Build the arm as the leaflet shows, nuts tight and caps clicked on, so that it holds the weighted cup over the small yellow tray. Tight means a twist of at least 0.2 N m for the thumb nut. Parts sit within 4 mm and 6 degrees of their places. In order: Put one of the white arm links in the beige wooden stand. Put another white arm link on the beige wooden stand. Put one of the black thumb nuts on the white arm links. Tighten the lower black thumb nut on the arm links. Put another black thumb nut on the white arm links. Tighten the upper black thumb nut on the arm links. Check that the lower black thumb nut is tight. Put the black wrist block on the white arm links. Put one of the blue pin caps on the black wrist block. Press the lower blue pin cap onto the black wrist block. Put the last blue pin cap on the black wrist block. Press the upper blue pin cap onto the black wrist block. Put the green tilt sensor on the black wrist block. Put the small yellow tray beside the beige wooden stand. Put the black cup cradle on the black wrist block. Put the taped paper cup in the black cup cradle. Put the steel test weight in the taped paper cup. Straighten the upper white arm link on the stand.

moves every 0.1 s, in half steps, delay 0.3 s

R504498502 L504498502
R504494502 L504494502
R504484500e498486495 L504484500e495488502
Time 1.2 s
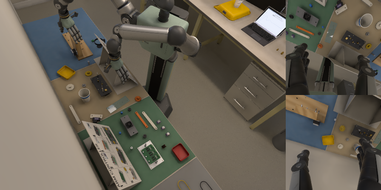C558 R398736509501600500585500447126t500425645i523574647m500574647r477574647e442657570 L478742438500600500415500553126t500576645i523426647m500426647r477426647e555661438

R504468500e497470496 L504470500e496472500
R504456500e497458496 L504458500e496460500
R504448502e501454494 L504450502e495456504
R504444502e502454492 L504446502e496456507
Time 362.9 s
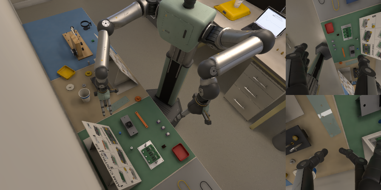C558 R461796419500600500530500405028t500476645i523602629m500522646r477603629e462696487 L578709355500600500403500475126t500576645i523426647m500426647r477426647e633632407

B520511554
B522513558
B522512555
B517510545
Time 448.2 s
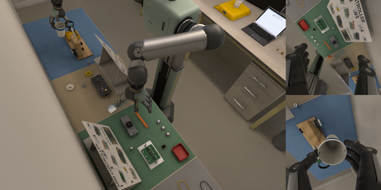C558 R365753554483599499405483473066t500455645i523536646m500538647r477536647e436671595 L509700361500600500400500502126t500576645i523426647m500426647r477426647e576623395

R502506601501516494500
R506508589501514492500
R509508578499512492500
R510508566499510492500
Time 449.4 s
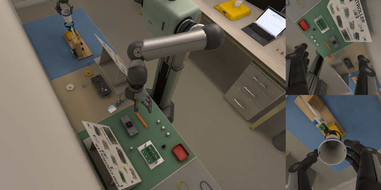C558 R363759601500600499400500500066t500455645i523536646m500538647r477536647e436675595 L509700361500600500400500502126t500576645i523426647m500426647r477426647e576623395

hold
R504496496
R505496493
R505496493
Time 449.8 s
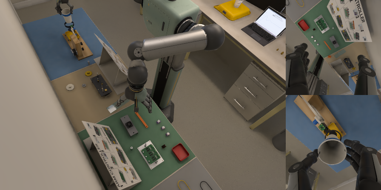C558 R364759601500600499400500500066t500455645i523536646m500538647r477536647e436675595 L509700361500600500400500502126t500576645i523426647m500426647r477426647e576623395

hold
hold
hold
R506506501500500502500
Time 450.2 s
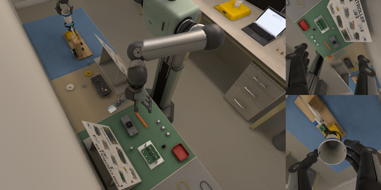C558 R364759600500600499400500500066t500455645i523536646m500538647r477536647e436675595 L509700361500600500400500502126t500576645i523426647m500426647r477426647e576623395

R506514503500500504500
R505522505500500504500
R504528504501500506500
R504530502
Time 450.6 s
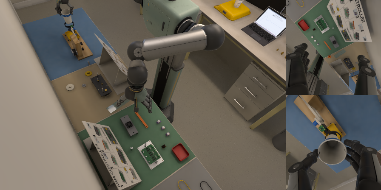C558 R364760600499600499400499500066t500455645i523536646m500538647r477536647e436675596 L509700361500600500400500502126t500576645i523426647m500426647r477426647e576623395

R504530502
R504530498
R504530498
R504530498
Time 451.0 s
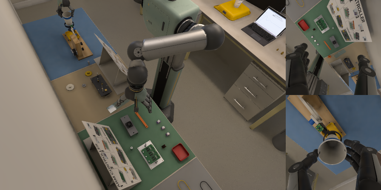C558 R364767601496600500400496500066t500455645i523536646m500538647r477536647e438677600 L509700361500600500400500502126t500576645i523426647m500426647r477426647e576623396

R502530500
R504526500
R504524500
R504518500
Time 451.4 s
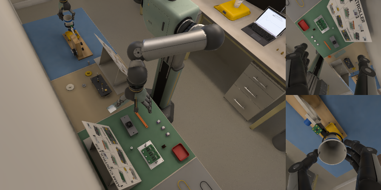C558 R364773601496600500400496500066t500455645i523536646m500538647r477536647e438680599 L509700361500600500400500502126t500576645i523426647m500426647r477426647e576623395

R504512498
R504504498
hold
hold
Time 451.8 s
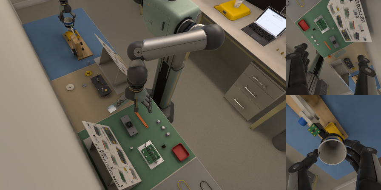C558 R364779601496600500400496500066t500455645i523536646m500538647r477536647e437683597 L509700361500600500400500502126t500576645i523426647m500426647r477426647e576623395

hold
Rm500499500
Rt500501500
Rt500499500m500501500
Ri500501500r500501500
Rt500498500i500502500m500501500r500502500
Rt500498500m500501500
Rt500496500i500504500m500504500r500504500
Rt500494500i500509500m500508500r500509500
Rt500492500i500512500m500510500r500512500
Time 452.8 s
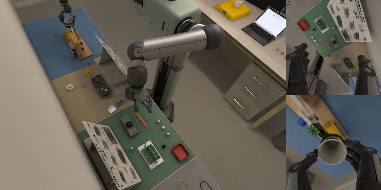C558 R364780601496600500400496500068t500454645i523536646m500539647r477536647e437683597 L509700361500600500400500502126t500576645i523426647m500426647r477426647e576623396

Rt500495500i500510500
Rt500498500
Rt500501500
hold
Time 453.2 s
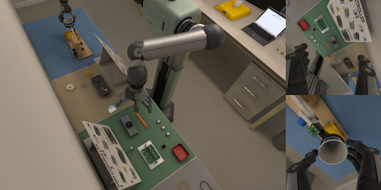C558 R364780601496600500400496500077t500450645i523542646m500544647r477542647e437683597 L509700361500600500400500502126t500576645i523426647m500426647r477426647e576623396

hold
R504478498
R506460499
R506452497498496502500
R505456493e504478504
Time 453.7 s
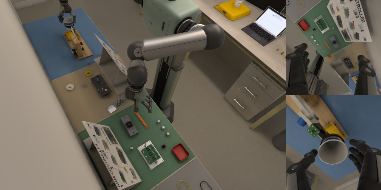C558 R364780601496600500400496500085t500448645i523549646m500550647r477549647e437683597 L509700361500600500400500502126t500576645i523426647m500426647r477426647e576623396

R505470493498496500500
hold
hold
hold
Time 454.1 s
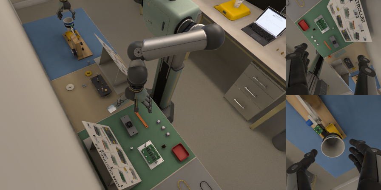C558 R364772600495600498400495499085t500448645i523549646m500550647r477549647e439679601 L509700361500600500400500502126t500576645i523426647m500426647r477426647e576623395

Rt500497500i500505500m500505500r500505500
Rt500503502r500504500
R504496500t500500501m500505500r500505500
Rt500493499i500503500m500504499r500505499
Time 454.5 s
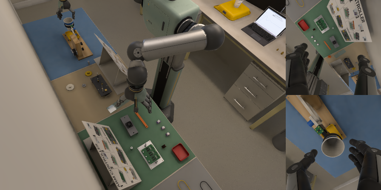C558 R364771600496600498400496498085t500448645i523550646m500550647r477549647e438678600 L509700361500600500400500502126t500576645i523426647m500426647r477426647e576623395

Rt500493499i500503500r500505499
Rt500493499r500505499
Rt500493499i500502500m500501500r500505499
Rt500494499r500505499
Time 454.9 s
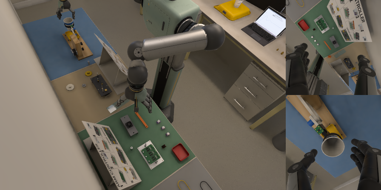C558 R364770600496600498400496498093t500445645i523555647m500556647r477555646e438678600 L509700361500600500400500502126t500576645i523426647m500426647r477426647e576623395

Rt500494499i500501500r500505499
Rt500495499i500501500r500505499
Rr500505499
Rt500497499r500505499
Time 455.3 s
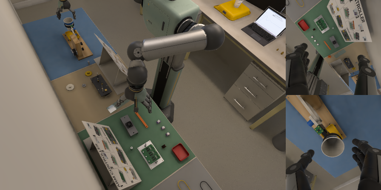C558 R364771600496600498400496498101t500439644i523557647m500557646r477560645e438678600 L509700361500600500400500502126t500576645i523426647m500426647r477426647e576623395

R503496494498498502500t500497500r500505499
R500486466492484503500t500498500r500505499
R498474433485466506500t500498500r500505499
R499476405485448508500t500498500r500505499
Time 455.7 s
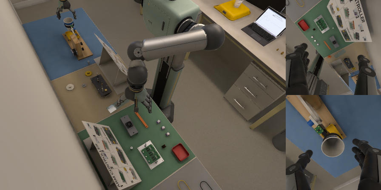C558 R364771600496600498400496498105t500435643i523557647m500557647r477566644e438678600 L509700361500600500400500502126t500576645i523426647m500426647r477426647e576623395

R501488387491436509500t500497499r500505498
R503498375499428508500r500505498
R507506374507428507500t500498499r500505498
R511514372511430507500r500505498e471492440
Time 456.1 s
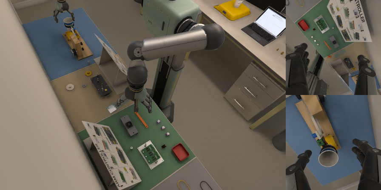C558 R363767584494599487406490469108t500432643i523557647m500557647r477572643e439677602 L509700361500600500400500502126t500576645i523426647m500426647r477426647e576623395

R517518375515434508500r500505498e470488434
R523518378515438508500t500499500r500505498
R528518382515442506500
R534522385516446504500r500503499
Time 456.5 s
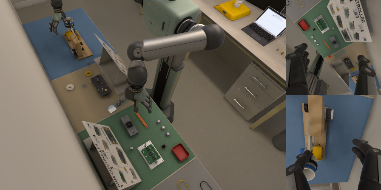C558 R364770557495599490435489425110t500430642i523557647m500557647r477578641e435676593 L509700361500600500400500502126t500576645i523426647m500426647r477426647e576623395

R540524386514450504500t500499500r500503499
R547528391510454501500t500499500e483502421
R557530394506458499500t500499500r500503499e487504426
R566534403504462498500t500499500e492510433
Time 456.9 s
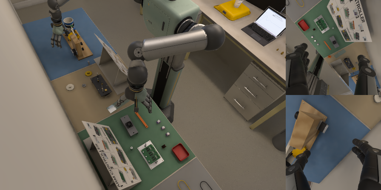C558 R370775531493600499473498404111t500429642i523557647m500557647r477582639e429675577 L509700361500600500400500502126t500576645i523426647m500426647r477426647e577622395

R575540410500466496500t500498500r500502499
R580544417495470491500r500502499
R582546423493474491500r500502499
R582550421489478491500t500498500
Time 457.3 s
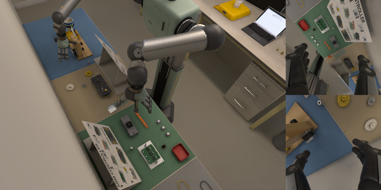C558 R380781511494600502501502400112t500428642i523557647m500557647r477585639e426676563 L509700361500600500400500502126t500576645i523426647m500426647r477426647e577622395

R576556422487480492500e503536458
R554570438488484497500r500501500e505544456
R533586458492488499500t500498499e509552455
R517580478494494499500t500498499r500501499
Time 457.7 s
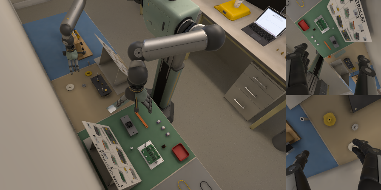C558 R400793491501600496523496403114t500425642i523557647m500557647r477587638e426682554 L509700361500600500400500502126t500576645i523426647m500426647r477426647e577622395

R505560495r500502499
R502532504 L502498504
R502508504r500501500
Rr500501500
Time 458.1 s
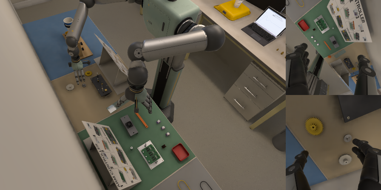C558 R406810482503600491530491405116t500424642i523557647m500557647r477588637e427692545 L509700361500600500400500502126t500576645i523426647m500426647r477426647e577623396

Rr500501500
Rr500502499
Rr500502499
R500498504r500502499
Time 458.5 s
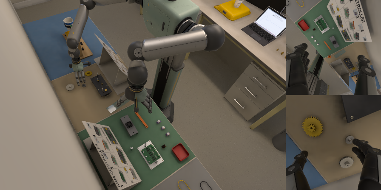C558 R406813483503600491530490405117t500423641i523557647m500557647r477590637e428694544 L509700361500600500400500502126t500576645i523426647m500426647r477426647e577623396

R499500506r500502499
R500498504r500502499
Rr500502499
Rr500502499
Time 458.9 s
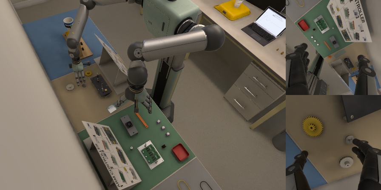C558 R406813483503600491530490405117t500423641i523557647m500557647r477592636e428694544 L509700361500600500400500502126t500576645i523426647m500426647r477426647e576623396

Rr500502499
R502504500r500502499
R503512494r500502499
R505520493r500502499
R504524496r500502498
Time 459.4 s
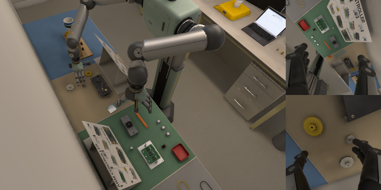C558 R406813483503600491530490405117t500423641i523557647m500557647r477595634e428694545 L509700361500600500400500502126t500576645i523426647m500426647r477426647e577623396

R502522500r500503498
R502510502500500500500
R502500502r500501499
Rr500502499
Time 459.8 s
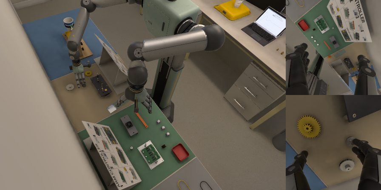C558 R406818482503600491530490405117t500423641i523557647m500557647r477598632e429697542 L509700361500600500400500502126t500576645i523426647m500426647r477426647e576623396

Rr500502498
hold
R504500502r500501499
R504502502r500502499
Rr500502499
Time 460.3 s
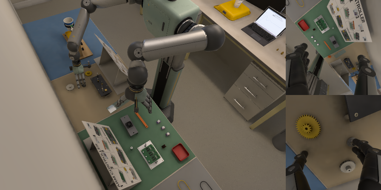C558 R406818482503600491530490405117t500423641i523557647m500557647r477602629e429699541 L509700361500600500400500502126t500576645i523426647m500426647r477426647e577623396

Rr500501499
Rr500501499
Rr500502499
Rr500502499
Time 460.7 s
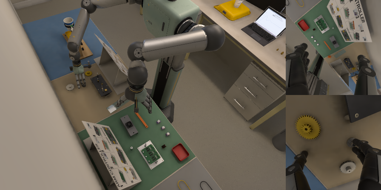C558 R406819482503600491530490405117t500423641i523557647m500557647r477601630e429699541 L509700361500600500400500502126t500576645i523426647m500426647r477426647e577623395

R504498504
Rr500501499
R502498502r500501499
hold
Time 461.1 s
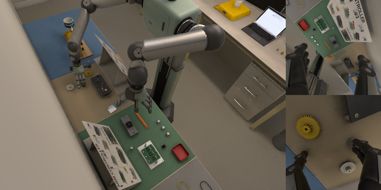C558 R406819482503600491530490405117t500423641i523557647m500557647r477602630e429699541 L509700361500600500400500502126t500576645i523426647m500426647r477426647e577623396

Rr500502499
hold
R502500502t500495498r500502498
R502504502r500502498
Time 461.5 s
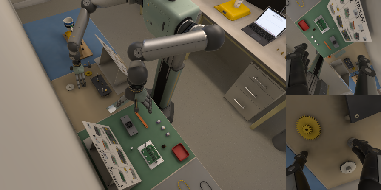C558 R406819482503600491530490405117t500423641i523557647m500557647r477602630e429699542 L509700361500600500400500502126t500576645i523426647m500426647r477426647e577623396

R502506502r500501499
R502508502t500496499
R502510502
R502510502t500497499
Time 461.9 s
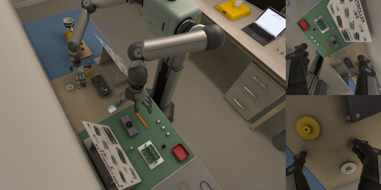C558 R406820482503600491530490405120t500420640i523557647m500558647r477604628e429699542 L509700361500600500400500502126t500576645i523426647m500426647r477426647e577623396

R502510502t500496498
Rt500496498m500499501
Rt500496498i500498501
hold
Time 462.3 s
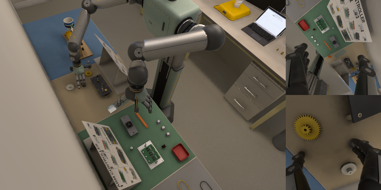C558 R406821482503599490530489405124t500416639i523558646m500558646r477603628e430700541 L509700361499600500400499502126t500576645i523426647m500426647r477426647e576623395

hold
R504498502
R504494502
R502492500
R500490500
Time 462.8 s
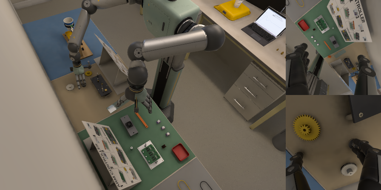C558 R406821482503599490530489405126t500412637i523558647m500557647r477603628e430701541 L509700361500600500400500502126t500576645i523426647m500426647r477426647e576623396

hold
R502494502
hold
hold
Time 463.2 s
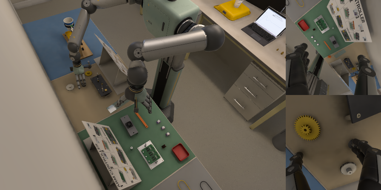C558 R406820482503600491530490405126t500412637i523557647m500557647r477603628e430700541 L509700361500600500400500502126t500576645i523426647m500426647r477426647e576623396

R502484502
R502466502
R502444504e491460511
R501430512498496500500
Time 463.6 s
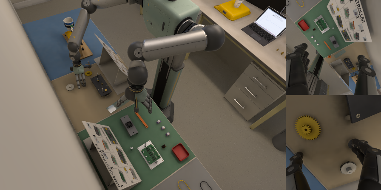C558 R406819482503600491530490405126t500412637i523557647m500557647r477603628e429699541 L509700361500600500400500502126t500576645i523426647m500426647r477426647e577623396

R496432532496482504500
R492442553493470507500
R489450563493464507500
R490452567493460507500
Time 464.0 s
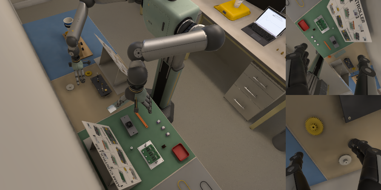C558 R406807484502599490533490406126t500412637i523557647m500557647r477603628e427692546 L509700361500600500400500502126t500576645i523426647m500426647r477426647e577623395

R492454566495460509500
R492454564495462509500
R494456564497462508500
R494456564499460508500e516486566
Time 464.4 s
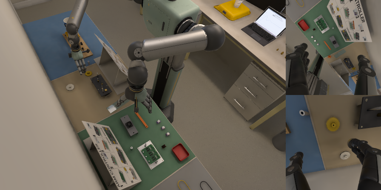C558 R403796497500599485558488420126t500412637i523557647m500557647r477604628e426682563 L509700361500600500400500502126t500576645i523426647m500426647r477426647e577623395

R494458564499460510500
R493460562499462508500
R493460560501462508500e522496555
R491462557503462508500
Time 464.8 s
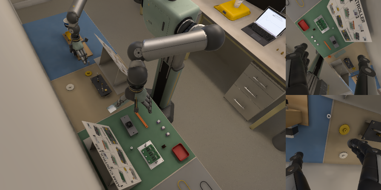C558 R402788509498598482577490437126t500412637i523557647m500557647r477604628e430677580 L509700361500600500400500502126t500576645i523426647m500426647r477426647e576623395

R489464557505460509500
R487464555505460509500
R486468553507462509500
R484470552507462507500
